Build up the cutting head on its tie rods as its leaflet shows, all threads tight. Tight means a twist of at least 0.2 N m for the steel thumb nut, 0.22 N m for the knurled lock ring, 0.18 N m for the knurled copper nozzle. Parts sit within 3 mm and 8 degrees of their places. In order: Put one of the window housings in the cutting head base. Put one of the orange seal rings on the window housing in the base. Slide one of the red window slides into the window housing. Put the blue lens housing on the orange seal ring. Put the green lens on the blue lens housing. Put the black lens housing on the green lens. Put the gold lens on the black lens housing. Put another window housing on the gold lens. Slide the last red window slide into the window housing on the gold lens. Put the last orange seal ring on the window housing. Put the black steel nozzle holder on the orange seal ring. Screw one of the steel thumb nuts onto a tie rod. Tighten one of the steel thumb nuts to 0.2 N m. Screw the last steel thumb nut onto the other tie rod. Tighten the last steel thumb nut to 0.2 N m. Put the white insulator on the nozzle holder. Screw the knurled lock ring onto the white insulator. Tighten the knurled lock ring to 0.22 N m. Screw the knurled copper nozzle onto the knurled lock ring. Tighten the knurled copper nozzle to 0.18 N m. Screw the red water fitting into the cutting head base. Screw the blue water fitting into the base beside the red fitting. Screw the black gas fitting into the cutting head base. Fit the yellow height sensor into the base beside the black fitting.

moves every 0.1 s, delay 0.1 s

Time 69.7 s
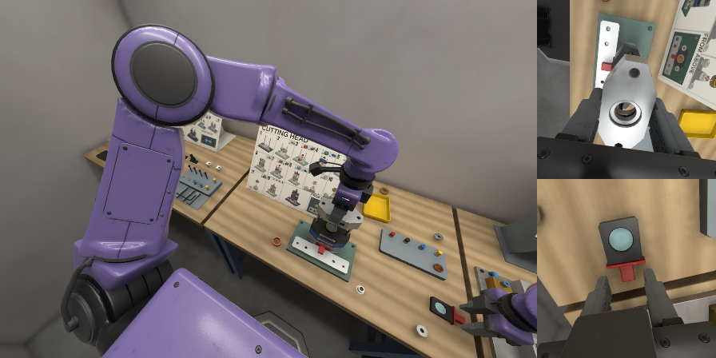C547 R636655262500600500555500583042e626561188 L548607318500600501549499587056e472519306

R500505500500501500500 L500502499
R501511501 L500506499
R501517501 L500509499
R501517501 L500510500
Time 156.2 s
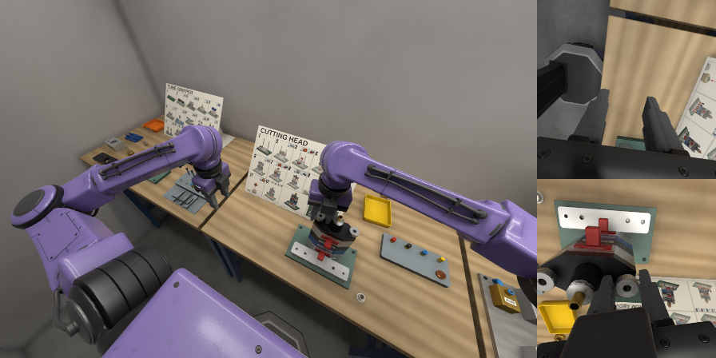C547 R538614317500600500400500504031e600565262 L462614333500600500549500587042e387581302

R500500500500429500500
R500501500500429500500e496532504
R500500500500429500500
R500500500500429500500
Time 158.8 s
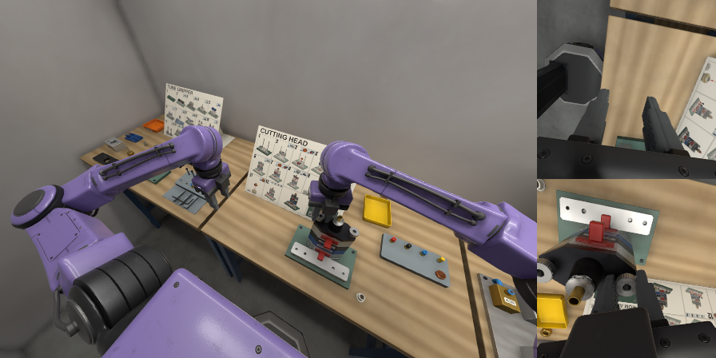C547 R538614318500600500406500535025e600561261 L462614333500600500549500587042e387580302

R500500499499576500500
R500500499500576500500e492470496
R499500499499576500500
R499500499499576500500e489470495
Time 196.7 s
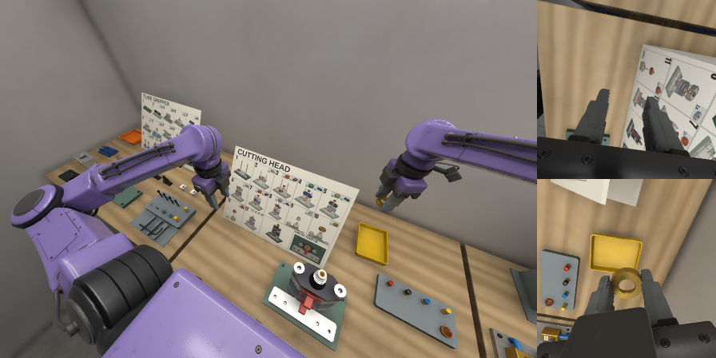C547 R582603325501600501488499599036e589523245 L462614333500600500549500587042e387580302

R454435479499437501500
R455438479499438500500
R456445480499437500500
R459454481499437500500
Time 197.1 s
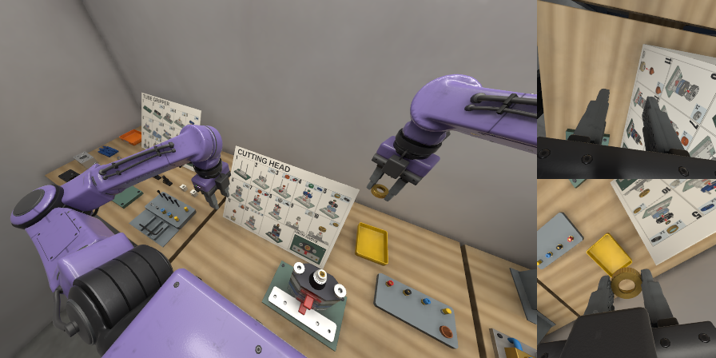C547 R566582318501600501425500566036e589518238 L462614333500600500549500587042e387580302

R462466483499436500500
R467478485499436500500e511509503
R472493487499436500500
R476505489499437501500
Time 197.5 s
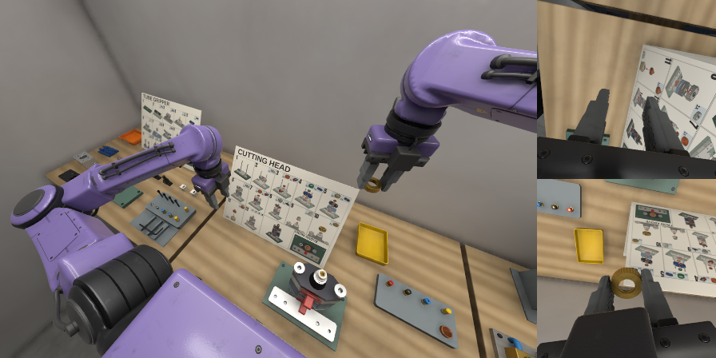C547 R555573313501600500400501497036e592520238 L462614333500600500549500587042e387580302

R481519491499437501500
R484530493500438501500
R489539495500442500500
R493543496500449500500
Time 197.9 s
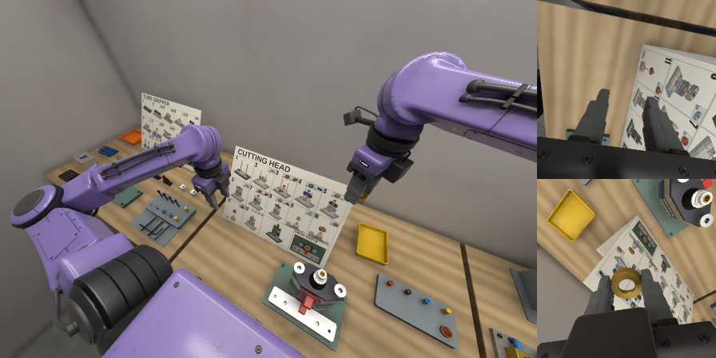C547 R549581310500600500427500432036e599529243 L462614333500600500549500587042e387580302

R496537498500461500500e517533514
R498528499500474501500e514530512
R499515500500486501500e510521508
R500507499
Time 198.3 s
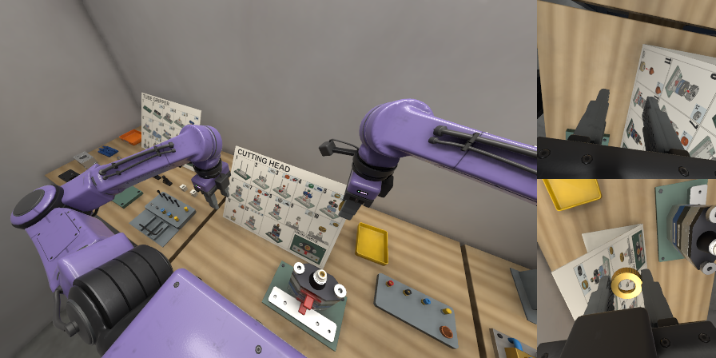C547 R548592310500600500457500410036e604539247 L462614333500600500549500587042e387580302

hold
hold
hold
B499500500
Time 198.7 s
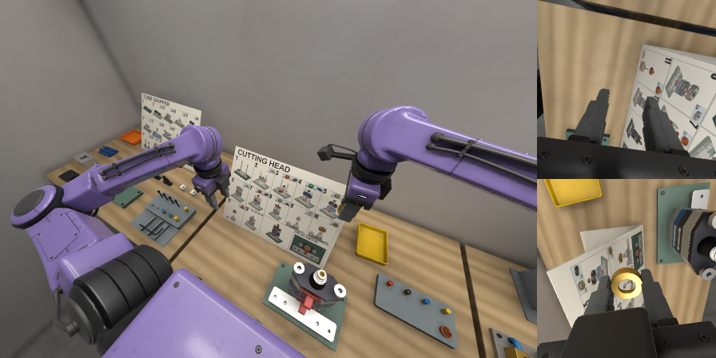C547 R548593310500600500459500409036e604540247 L462615333500600500549500587042e387581302

B491500500
B477500500
B461500500
R497497494501500499500 B448500500
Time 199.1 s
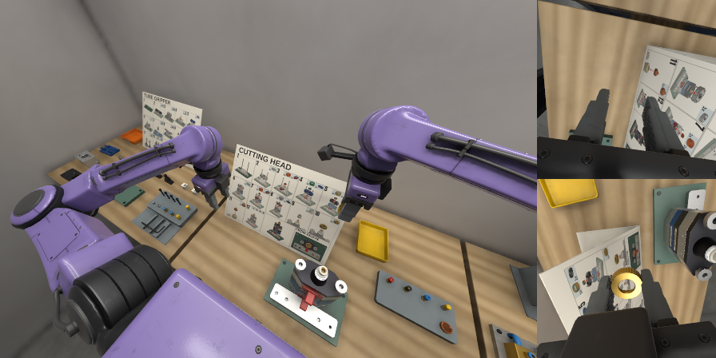C547 R547594309499600499459499409036e603540245 L462615332500600499549501587042e386580300

B441500500
B440500500
B446500500
B458500500
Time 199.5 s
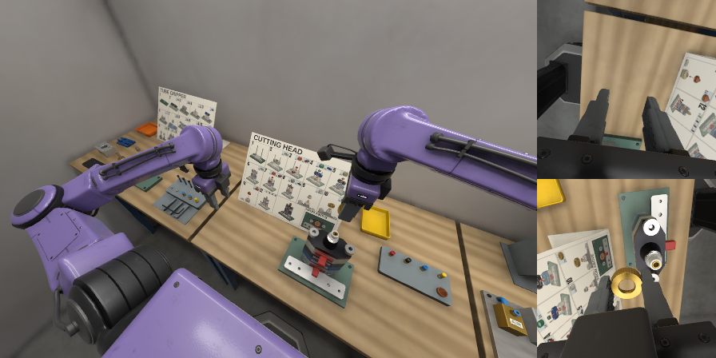C547 R548593310501600501458501409036e605540249 L463614333500600500549500587042e388581303

B474500500
hold
hold
hold
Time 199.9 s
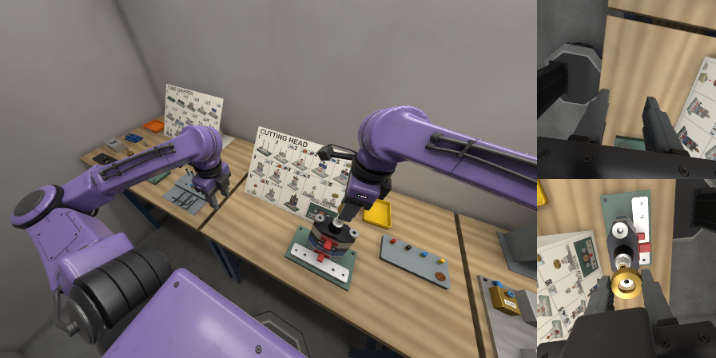C547 R548593310500600500458501409036e605540248 L463614333500600500549500587042e388581303

hold
hold
hold
hold
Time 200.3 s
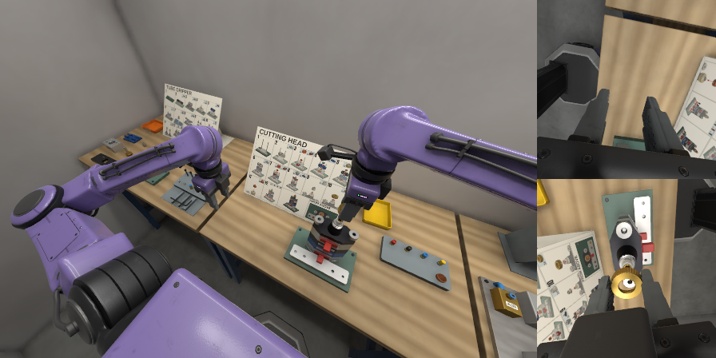C547 R548593310500600500458500409036e604540248 L463614333500600500549500587042e388581303

hold
R501501501500496500500
R500502500500491500500e504511504
R499506500500482500500e507525509
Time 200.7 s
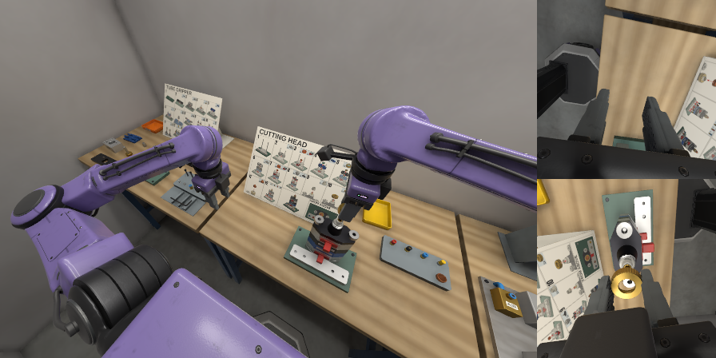C547 R548593310500600500462500408036e604541247 L462615333500600500549500587042e387581302

R499510500500475500500e509539514
R500514501499469500500e509553517
R500515501499469500500e506564519
R500515501500476500500e503558515
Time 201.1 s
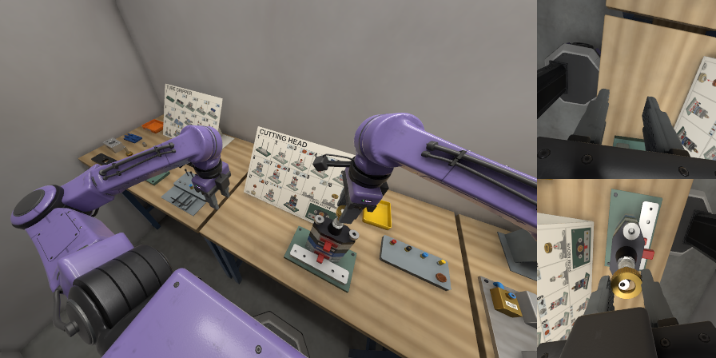C547 R548597310500600500493500400036e607557253 L462614333500600500549500587042e387581302

R500513500500485500500e500542510
R500508500
hold
hold
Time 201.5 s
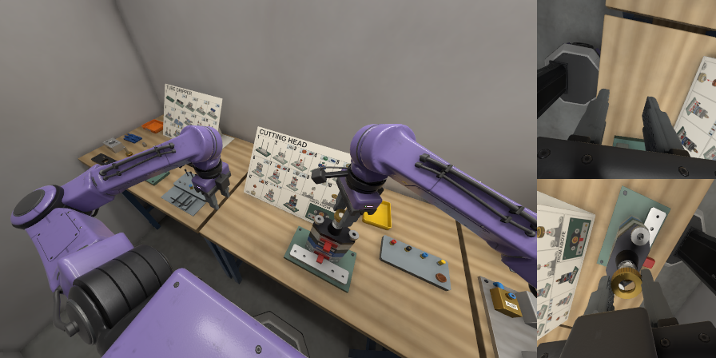C547 R548601310500600500506500400036e607568256 L462615333500600500549500587042e387581302

hold
R500503499
R499507499e500511501
R499511499e499517502
R499512500e500519502
